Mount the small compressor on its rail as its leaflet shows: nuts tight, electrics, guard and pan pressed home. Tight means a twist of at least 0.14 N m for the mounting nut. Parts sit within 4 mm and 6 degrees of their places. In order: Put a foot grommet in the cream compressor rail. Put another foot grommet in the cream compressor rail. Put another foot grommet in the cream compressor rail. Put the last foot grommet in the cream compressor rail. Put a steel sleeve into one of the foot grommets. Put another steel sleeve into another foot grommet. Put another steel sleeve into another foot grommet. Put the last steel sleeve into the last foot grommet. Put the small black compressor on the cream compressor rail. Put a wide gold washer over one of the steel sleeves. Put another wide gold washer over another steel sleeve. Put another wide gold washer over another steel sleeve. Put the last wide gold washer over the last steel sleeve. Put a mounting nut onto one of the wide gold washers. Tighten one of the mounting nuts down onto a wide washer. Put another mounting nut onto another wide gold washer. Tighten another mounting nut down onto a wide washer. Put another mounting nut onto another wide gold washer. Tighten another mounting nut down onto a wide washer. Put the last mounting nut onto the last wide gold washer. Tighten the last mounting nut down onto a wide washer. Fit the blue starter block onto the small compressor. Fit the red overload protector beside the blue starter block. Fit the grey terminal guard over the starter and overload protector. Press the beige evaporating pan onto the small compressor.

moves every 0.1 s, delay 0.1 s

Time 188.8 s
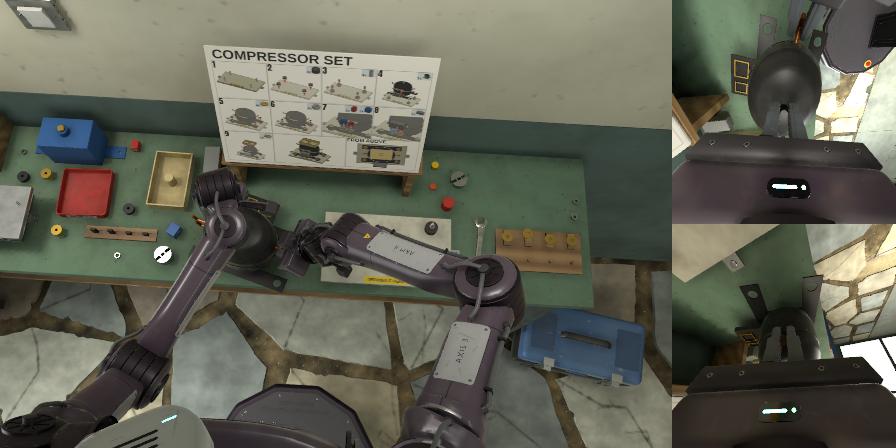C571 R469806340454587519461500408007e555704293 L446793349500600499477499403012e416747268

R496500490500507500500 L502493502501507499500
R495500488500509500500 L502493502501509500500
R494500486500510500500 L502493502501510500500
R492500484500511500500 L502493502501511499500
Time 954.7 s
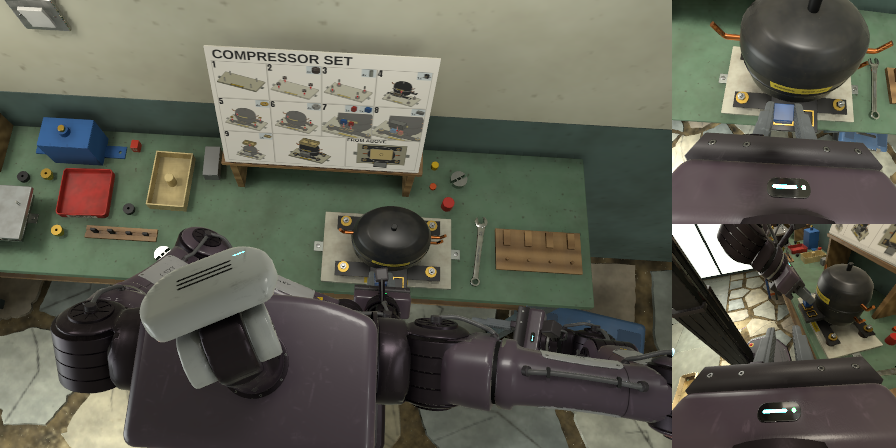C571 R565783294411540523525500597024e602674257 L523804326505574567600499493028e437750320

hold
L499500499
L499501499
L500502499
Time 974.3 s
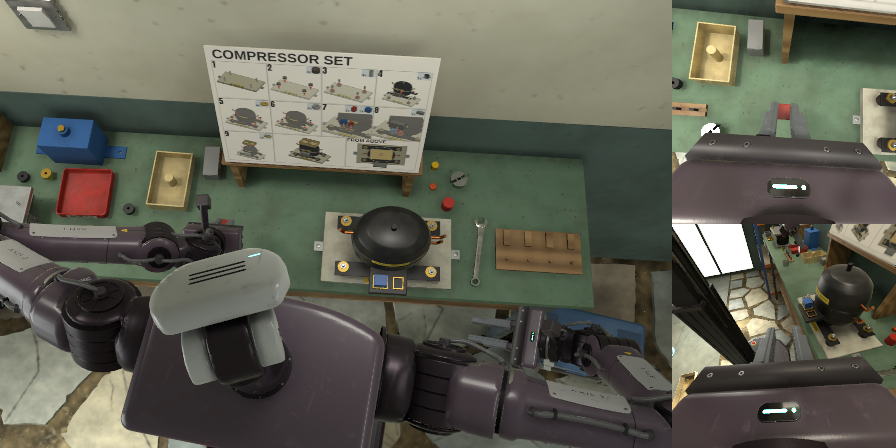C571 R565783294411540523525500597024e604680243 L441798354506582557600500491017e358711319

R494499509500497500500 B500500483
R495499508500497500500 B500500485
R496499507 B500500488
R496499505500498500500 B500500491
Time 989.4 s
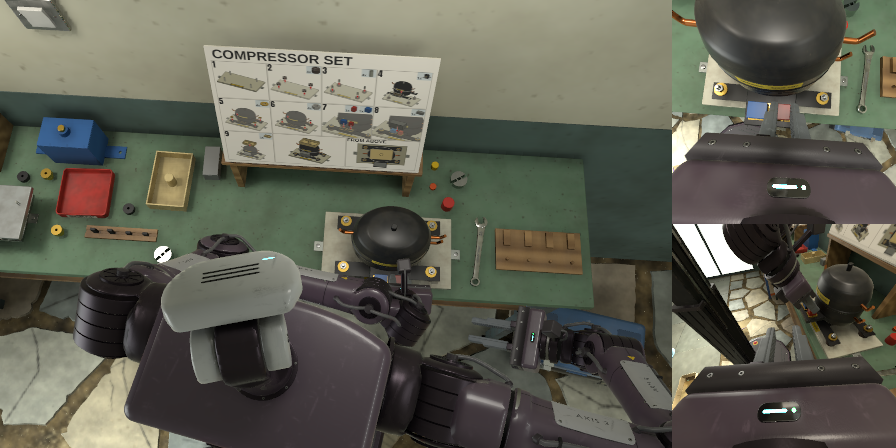C571 R565783294411540523525500597024e604683237 L533806325503582557600500494017e445757320

L499500500
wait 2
L498501499
hold
L499501499
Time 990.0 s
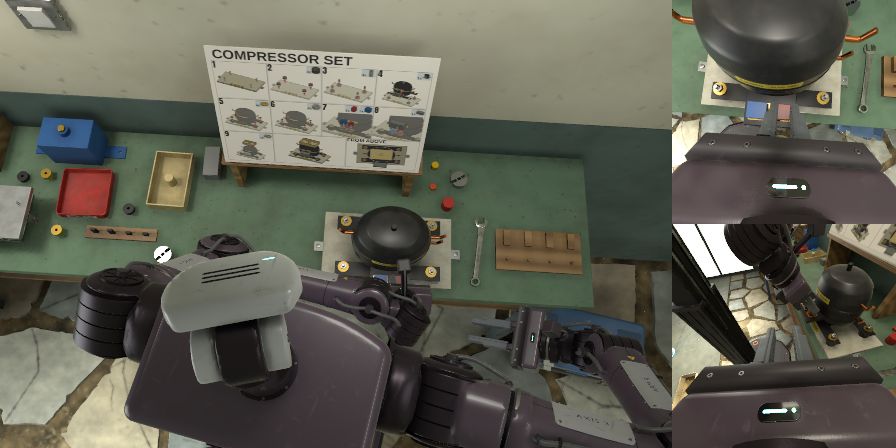C571 R565783294411540523525500597024e604683237 L533807325503582557600500494017e445757320

L499502499
L499503499
L498503499
hold
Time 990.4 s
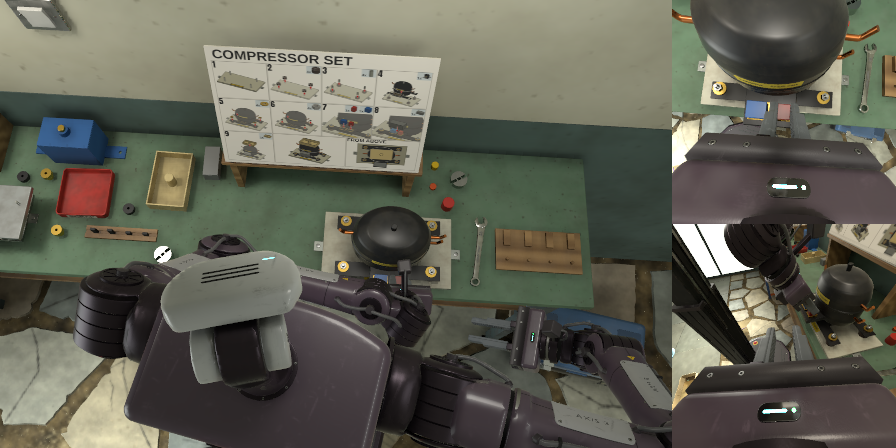C571 R565783294411540523525500597024e604683237 L533807325503582557600500494017e446757320

hold
L498504500
L498506500
L498507499
L498509499
L498510499
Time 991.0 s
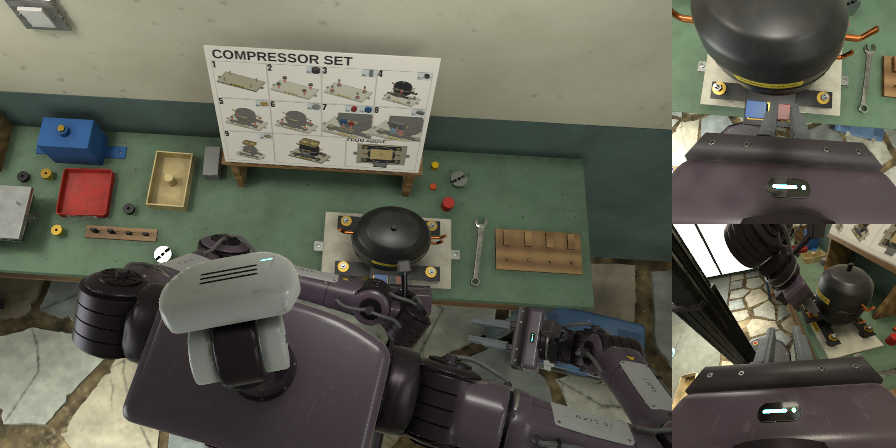C571 R565783294411540523525500597024e604683237 L533807325503582557600500495017e446757320

L498511499
L498513500
L498514500
hold
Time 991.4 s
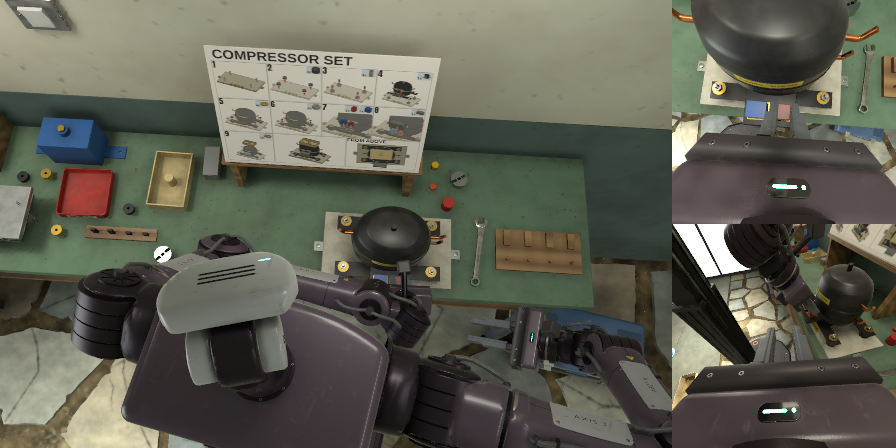C571 R564783294411540523525500597024e604683237 L533807325503582558600500495017e446756320

hold
L498513500
L498511500
L498510500
L498508500
L498506500500501500500
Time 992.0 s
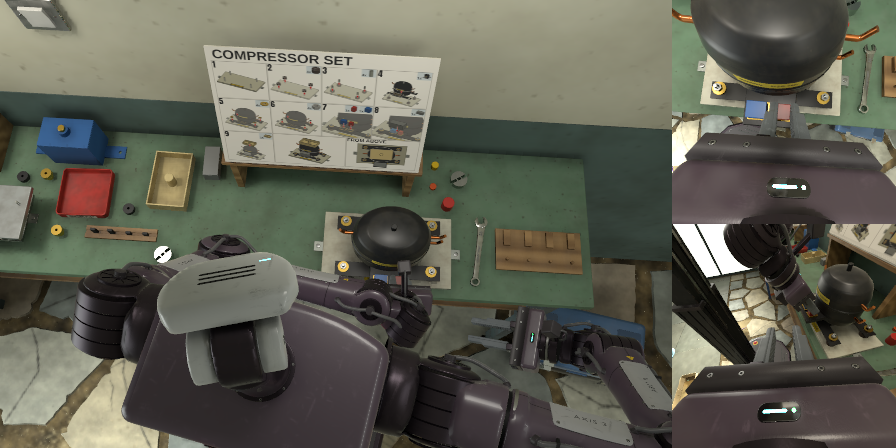C571 R565783294411540523525500597024e604683237 L533807325503582558600500495017e446757320

L498505500
L498503500
L498502500
L498501500
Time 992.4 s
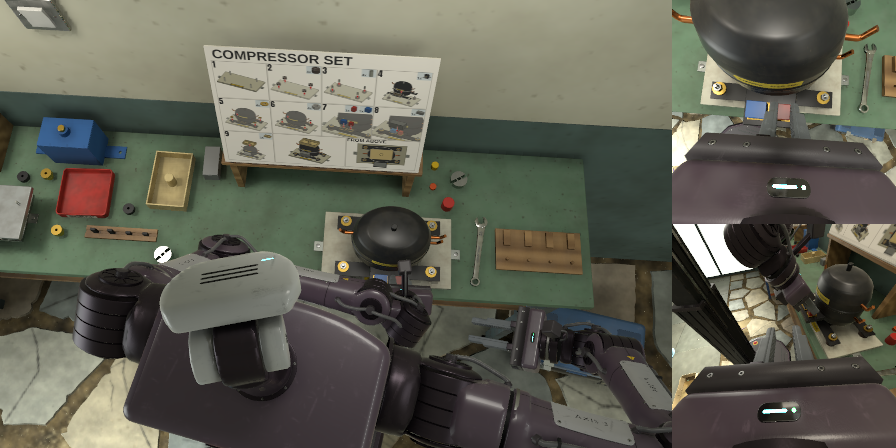C571 R565783294411540523525500597024e604683237 L533807325503582557600500494017e446757320

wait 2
L498501500500500500509
L498501500500500500509
L498501499500501500509
L498501500500501500509
L498501500500500500509
L498501500500500500509
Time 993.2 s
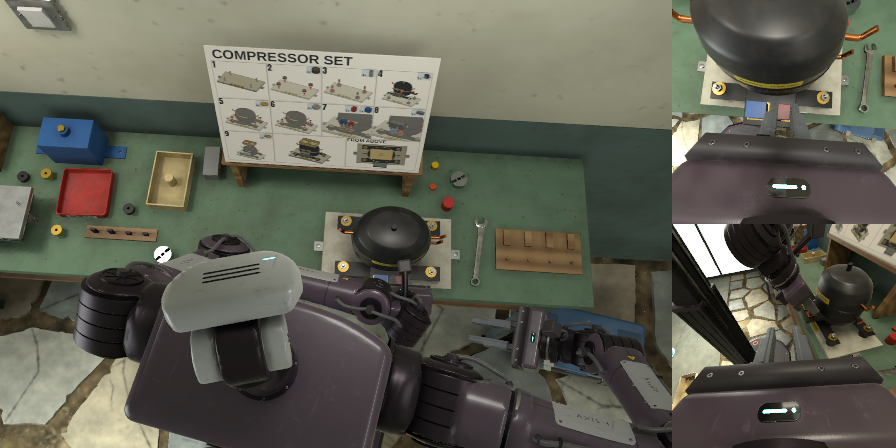C571 R565783294411540523525500597024e604683237 L533807325503582557600500495017e446757320

L498501500500501500509
L498501500500500500509
L498501500500500500509
L498501500500500500509
L498500500500500500509
L498500500500500500509
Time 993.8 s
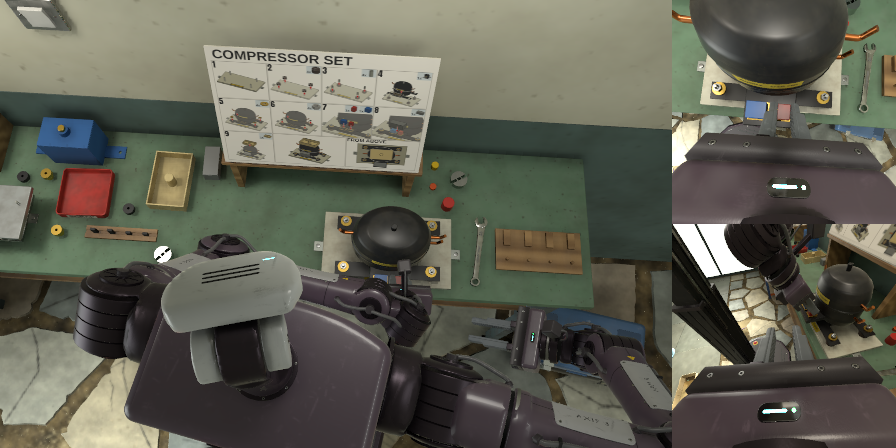C571 R565783294411540523525500597024e604683237 L533807325503582557600500494018e445757320

L498500500500500500509
L498499500500500500509
L498499500500500500509
L498499499501500500509
L498498499501500500509
L498498499500500500509
L498498499500500500509
L498497499500500500509
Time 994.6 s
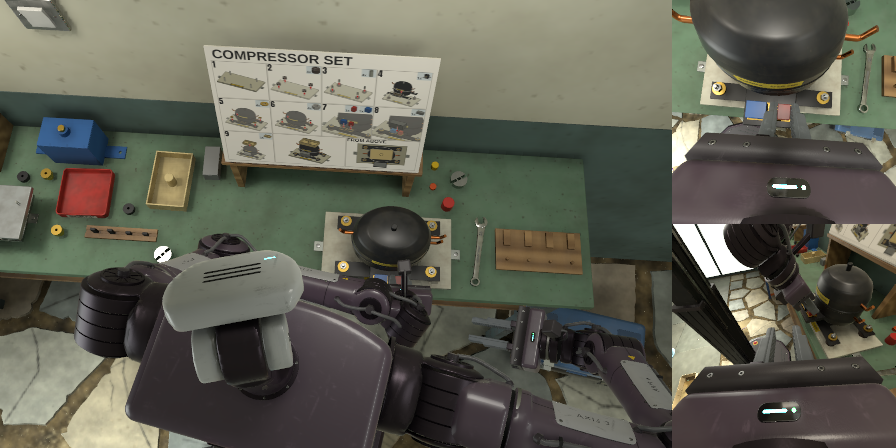C571 R565783294411540523525500597024e604683237 L533807325503582557600500494018e445757320

L498497499500500500509
L498497499500500500509
L498497499500500500509
L498497499501500500509
L498497499501500500509
L498497499500500500509
L498497499500500500509
L498497499500500500509
L498497499500500500509
L498497499501500500509
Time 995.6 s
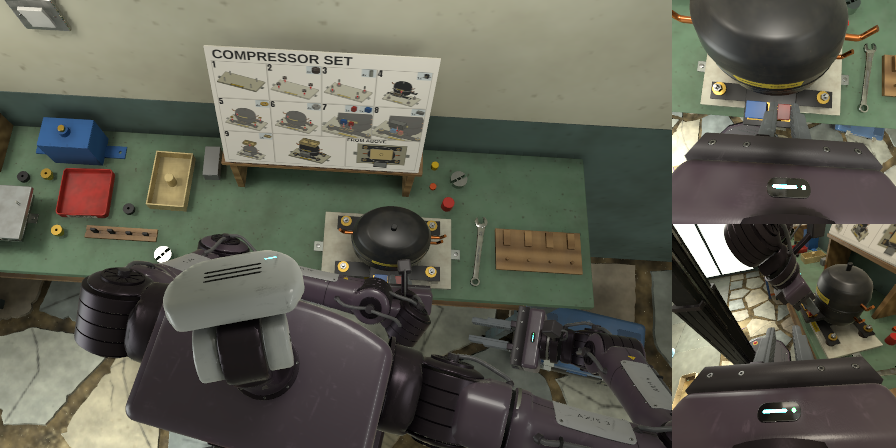C571 R565783294411540523525500597024e604683237 L533807325503582557600500494018e445757320

L498497499501500500509
L498497499500500500509
L498497499500500500509
L498497499500500500509
L498497499501500500509
L498497499501500500509
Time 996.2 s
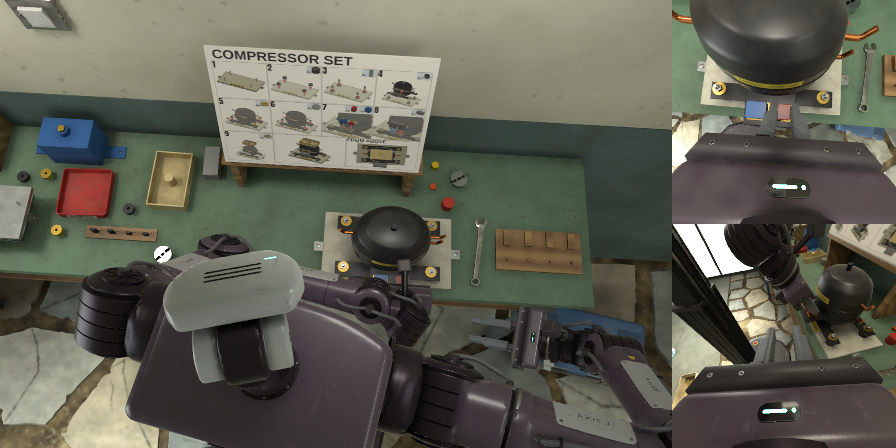C571 R565783294411540523525500597024e604683237 L533807325503582557600500494018e445757320

L498498499500500500509
L498498499500500500509
L498498499500500500509
L498498499500500500509
L498498499500500500509
L498498499500500500509
L498498499500500500509
L498498499500500500509
L498498499500500500509
L498498499500500500509
L498498499500500500509
L498498499500500500515
L498498499500500500505
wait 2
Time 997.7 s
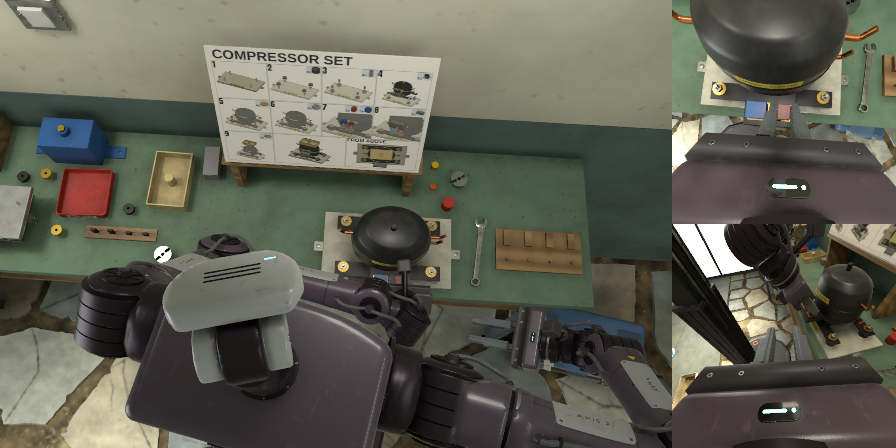C571 R565783294411540523525500597024e604683237 L533807325503582557600500494018e445757320

hold
hold
hold
hold
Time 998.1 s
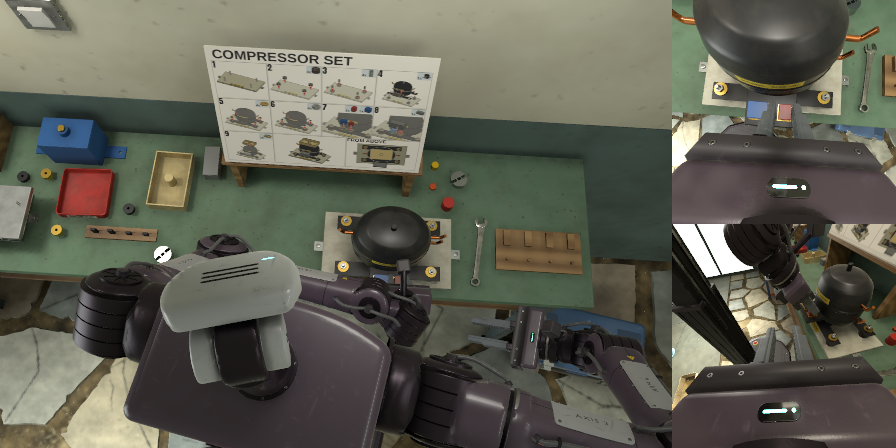C571 R565783294411540523525500597024e604683237 L533807325503582557600500494023e445757320

hold
hold
L499495499
L498490499
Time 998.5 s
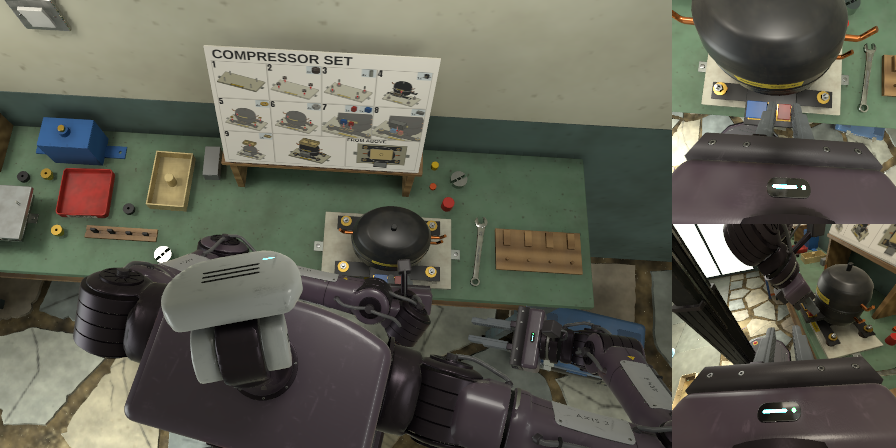C571 R565783294411540523525500597024e604683237 L533806325503582557600500494023e445757320

L498484498
L495481497
L484483498501502500500
L471487501501504500500
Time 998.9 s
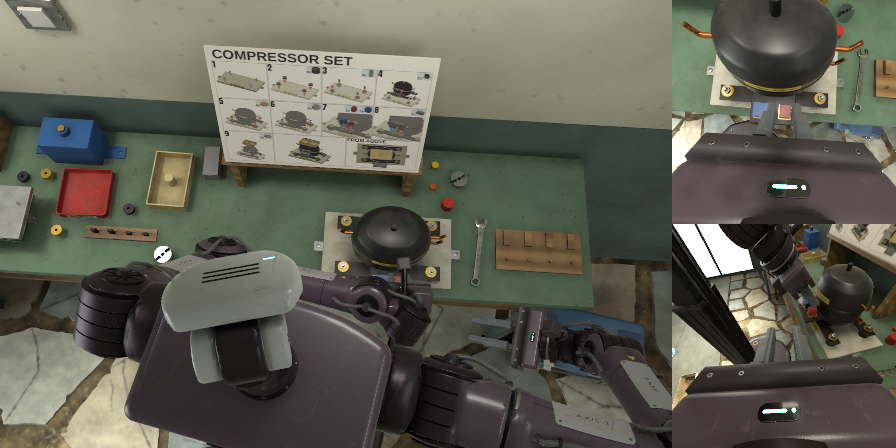C571 R565783294411540523525500597024e604683237 L530799324504582557600500493023e442758319

L462492504500505500500e463502510
L458496505500505500500
L457498506500505500500
L457498506500505500509
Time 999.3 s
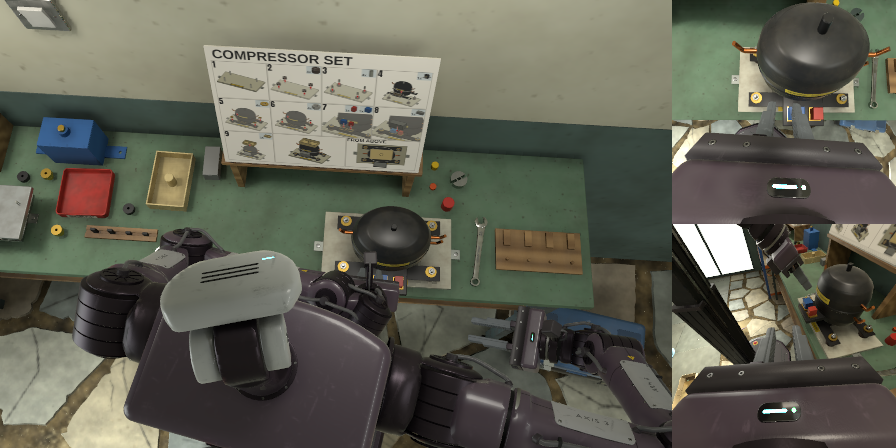C571 R565783294411540523525500597024e604683237 L512796326509582556599500484023e423758324

L458497506501505500500
L459498507501507500518
L461500510500510501500
L462501512499513501517
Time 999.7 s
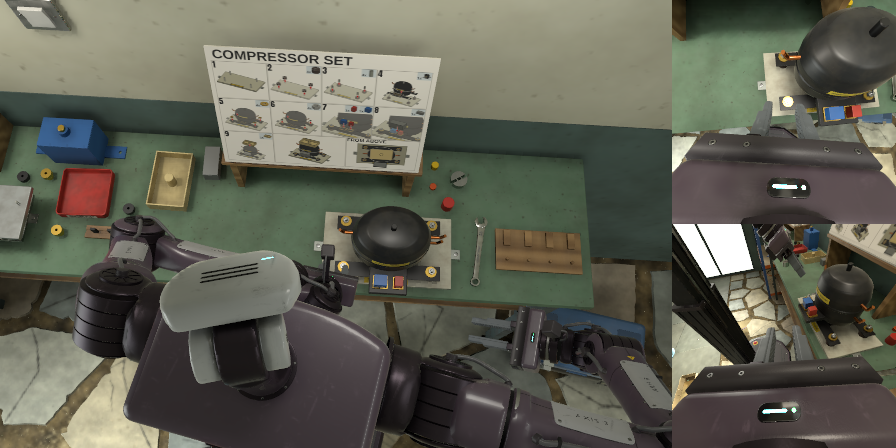C571 R565783294411540523525500597024e604683237 L494796330516582555596500473041e402751328

L463501513499515500500
L464502512500515500509
L471502510500513501500
L479502508499510501500e487451523
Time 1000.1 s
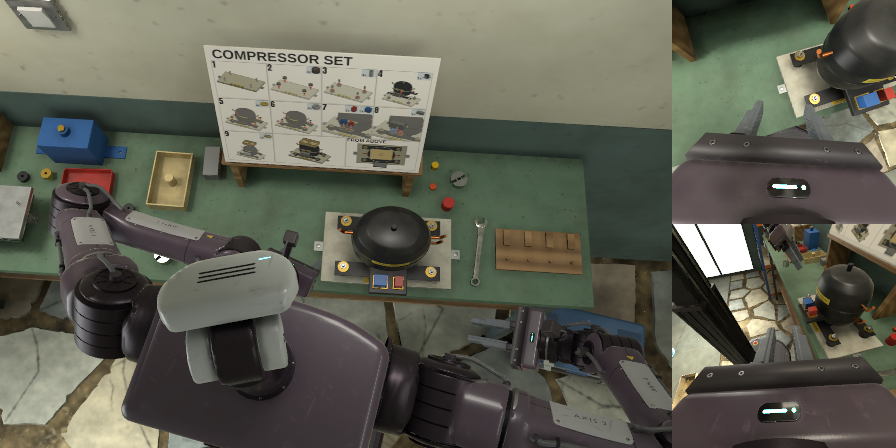C571 R565783294411540523525500597024e604683237 L481796335526582551589500454059e388735336

L481502505499508501500e491451520
L479502505499508501509e494447517
L474502508499509501500e489448508
L471502510500511500500e477459493
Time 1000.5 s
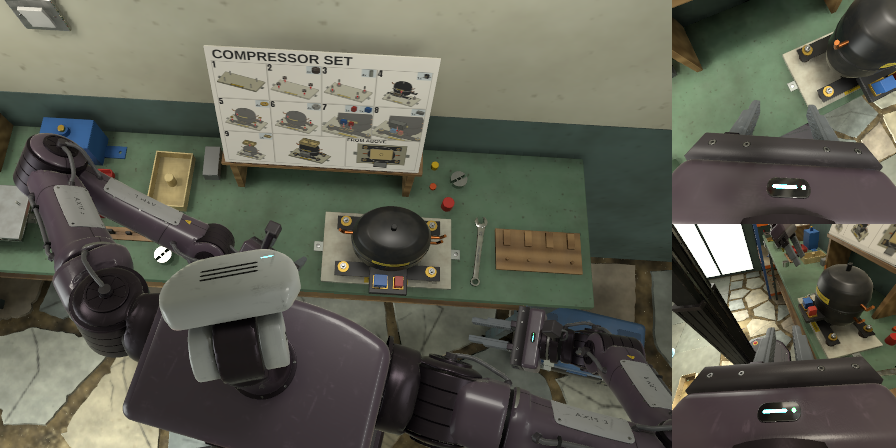C571 R565783294411540523525500597024e604683237 L471797339532583545581501441068e382706347

L469502510500512500509e460475473
L466502511499514501500e449486453
L463502511499516501509e448491440
L462503511500516500500e456495435
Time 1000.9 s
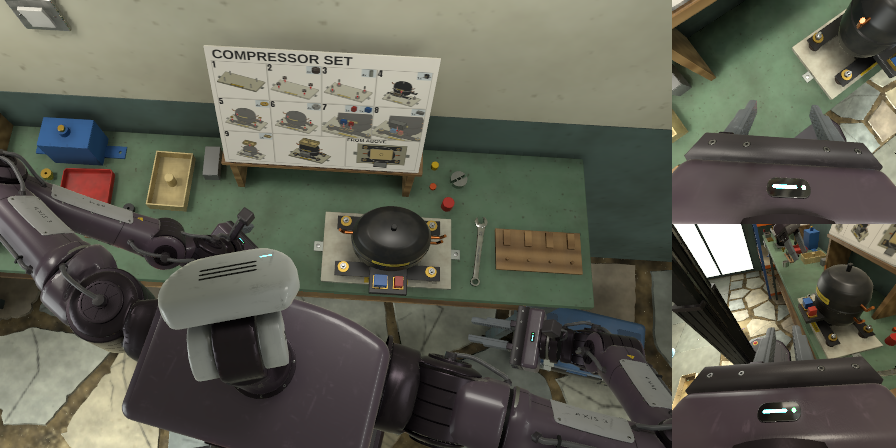C571 R565782294411540523525500597024e604683237 L458798344539584538569501427084e367699335

L463502511500516500500e467499437
L463501512499516501500e479498449
L463502513499516501500e488498463
Re500500501 L462502515499516501500e494496477
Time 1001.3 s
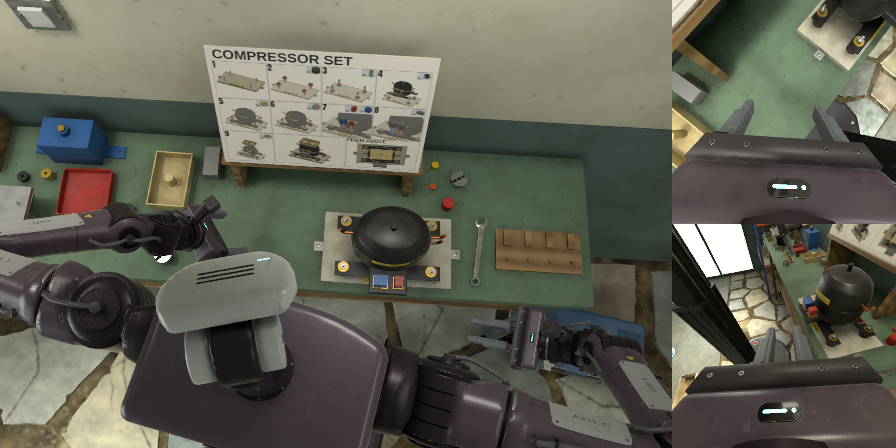C571 R565783294411540523525500597024e604683237 L440799350548584525545501411086e351697304

L465504518499516501500e498496494
L473509523499515501500
L480512530500514501500
L483514533500514501500e511504533
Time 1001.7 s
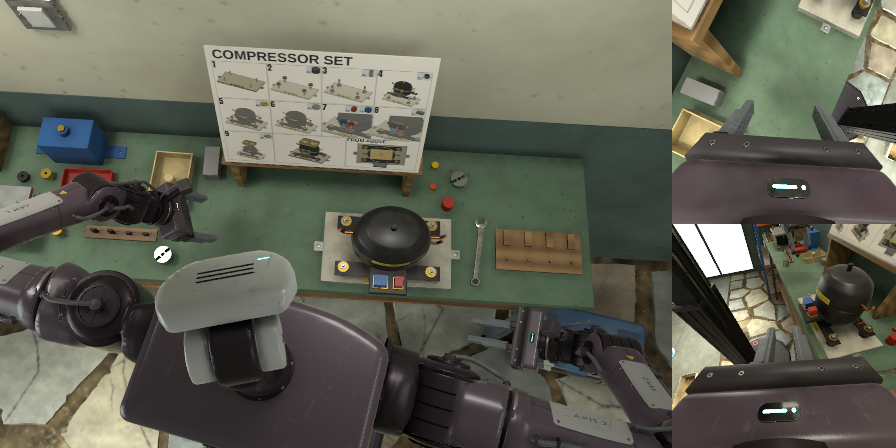C571 R565783294411540523525500597024e604683238 L427802360551585512523500403086e352696308

L484514534500514502500e514506535
L484514534500513502500e517507535
L487513534500512501500
L493513535500509501500
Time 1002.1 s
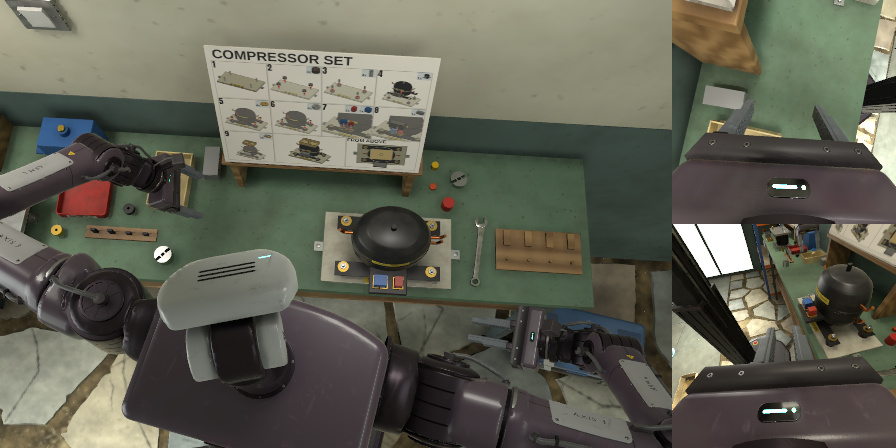C571 R565782294411540523525500597024e604683237 L421808374551586502505500400086e357698319

L500510538501505501500
L506510538
L509509534
L507505523
